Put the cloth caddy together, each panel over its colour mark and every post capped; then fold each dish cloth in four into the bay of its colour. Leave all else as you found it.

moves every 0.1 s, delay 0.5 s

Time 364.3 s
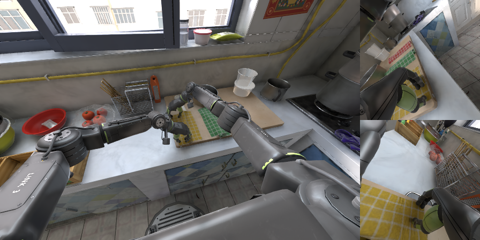C548 R491645381502600500400502499032t515524624i524571626m506570625r490540566l479539560e547583319 L502645336505600501404505472022t515471624i524434625m506434625r490459562l479460556e418579286 E485548

Rt501507499i500495499m500497499r500500499l500500499 Lt500502500
Rt501514497i499492498m500494498r500500497l501500497 Lt500503500i500499500m500499500r500500502l501500501
Rt502519495i499490498m499492498 Li500498500m500498500l501500502
Rt501516495i499491498m500492498r500500497l501500497 Lt500501501i500499500m500499500
Ri499494499m500494499r500500497l501500497
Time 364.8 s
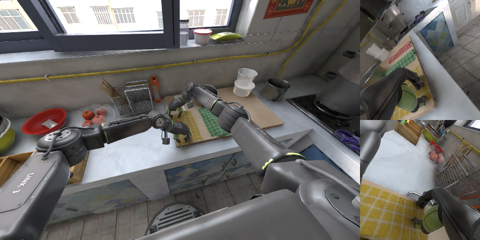C548 R490645381502600500400502499031t515524624i524570626m506570625r490540566l479539560e547583319 L502645336505600501404505472022t515471624i524434625m506434625r490459564l478461558e418579286 E485548

R500499498500500500500t498485504i501507502m500505502r500500502l500500502 Lt500498500i500501500m500502500
Ri502511503l500500502 Lt501493498i500504499m500505499r500500498l500500498
R500498498i502512503m500506502 Lt501493498r500500497
Ri502509502r500500502l500500502 Lt500496499m500502499l500500497
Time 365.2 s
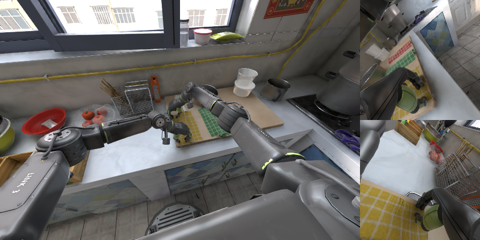C548 R491646381502600500400502499004t517542620i523560623m506562623r490540563l479539557e547583319 L502645335505600501404505472024t515473624i524434625m506433625r490459566l479461560e418579286 E485548

Rt500500501i500502501m500499501 Lt500496499i499503500m500502499r500500497
Ri500500501 Lt500494498i499504499m500503499r500500497l501500498
Rt501504500i500499500m500499500 Lt501487496i499507498m500506498l501499498
Rt501513497i499494498m500495498r500501498l500500498 Lt501485495i499509498m499508498r499500497l500499498
